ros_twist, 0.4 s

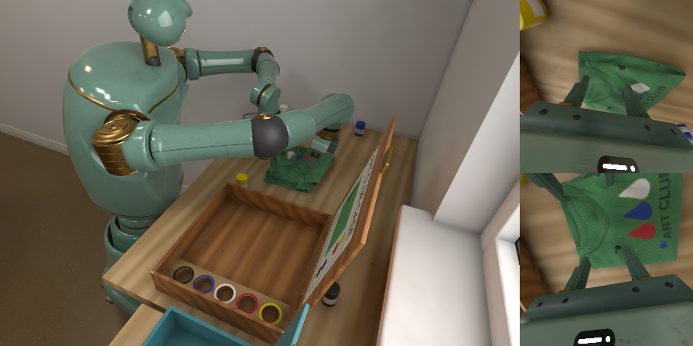R 588 -21 66, -18 8 -98, 41 91 0, 60. L 482 18 65, 22 -10 -97, 41 91 0, 60. Base. Camera 420 -819 672, 0 78 -63, 100 1 1

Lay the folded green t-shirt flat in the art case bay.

right_twist: {linear: {x: -0.002, y: -0.008, z: -0.051}, angular: {x: 0.00, y: 0.00, z: 0.00}}
right_gripper: {position: 0.060}
left_twist: {linear: {x: -0.003, y: -0.007, z: -0.051}, angular: {x: 0.00, y: -0.01, z: 0.01}}
left_gripper: {position: 0.060}
cmd_vel: {linear: {x: 0.000, y: 0.000}, angular: {z: 0.000}}
